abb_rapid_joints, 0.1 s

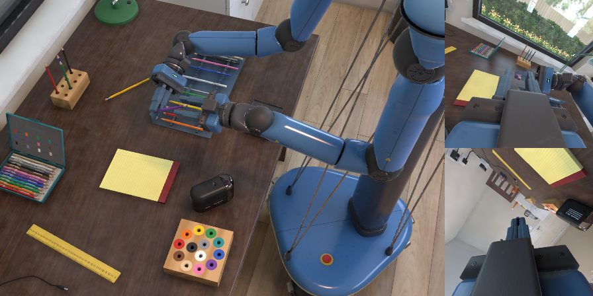R joints 13 12 78 72 -72 46, 609 -133 198, 51 81 -30, -67 15 -73, 5. L joints -30 -7 109 6 -23 10, 536 -57 279, 83 -52 -18, -47 -84 26, 32. Torso joints 739. Base. Camera 564 850 1357, -8 -57 -82, -98 18 -2
T_ROB_R: MoveAbsJ [13.2,11.7,77.9,71.8,-71.8,45.6], vmax, fine, tool0;
T_ROB_R: g_MoveTo 5.3;
T_ROB_L: MoveAbsJ [-30.0,-6.9,109.1,5.8,-22.6,9.6], vmax, fine, tool0;
T_ROB_L: g_MoveTo 32.2;
Set_torso [739.0];
Set_base [0.0,0.0,0.0];

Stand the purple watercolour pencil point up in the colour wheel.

T_ROB_R: g_MoveTo 0.4;
T_ROB_L: g_MoveTo 0.2;
Set_base [0.1,0.1,0.0];
